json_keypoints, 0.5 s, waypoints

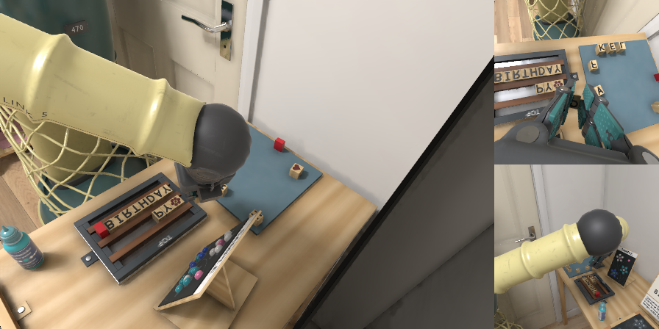R 739 -118 99, -40 26 -88, 53 85 1, 17. Camera 1003 -379 536, -37 60 -71, 79 61 10
{"arm": {"points": [786.9, -149.9, 204.6, 729.6, -133.9, 98.7, 749.1, -102.7, 99.3]}}

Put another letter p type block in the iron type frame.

{"arm": {"points": [760.0, -216.9, 189.3, 695.9, -222.4, 87.0, 699.8, -193.6, 87.1]}}
